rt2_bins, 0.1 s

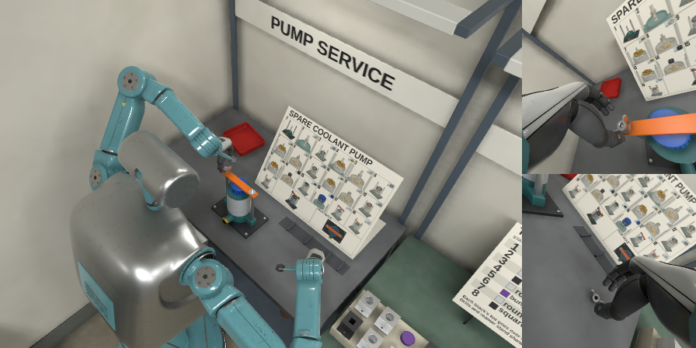R 409 -348 51, 0 0 -100, 95 30 0, 36, tips 15 22 124, 24 73 125, 6 72 125. L 433 82 218, 0 0 -100, -86 -50 0, 45, tips 15 -17 125, 24 -77 126, 6 -77 126. Base. Camera -157 -635 1240, 48 44 -76, 70 -71 3

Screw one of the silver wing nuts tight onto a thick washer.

0 128 128 128 128 128 128 160 128 128 128 128 128 128 128 128 128 130 132 128 128 127 130 136 128 128 128 128 128 128 128 128 128 128 128 128
